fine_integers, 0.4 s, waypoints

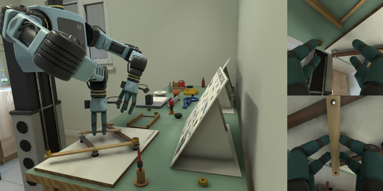R 236 -94 37, -4 -9 -100, 42 -91 6, 12, tips 19 -15 129, 19 13 129, -19 14 130, -19 -14 130. L 284 88 78, -32 -20 -93, 53 -85 0, 60, tips 19 38 131, 19 -38 131, -19 -37 132, -19 38 131. Base. Camera 585 -805 326, -22 96 -20, 98 21 -5
23575,-9404,3728,29933,6537,-914,1166,1857,-1462,12923,1857,1324,12930,-1857,1389,12960,-1857,-1385,12975,28447,8770,7790,28715,8218,-5572,5953,1857,3791,13106,1857,-3781,13127,-1857,-3733,13157,-1857,3775,13101,0,0,0

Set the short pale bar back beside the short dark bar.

23459,-9443,3469,29990,6541,-536,0,1858,244,12196,1857,-1469,11331,-1857,-1503,11284,-1857,1706,11082,28448,8770,7791,28718,8219,-5572,5990,1857,3812,13107,1857,-3815,13129,-1857,-3738,13159,-1857,3755,13104,4,0,1
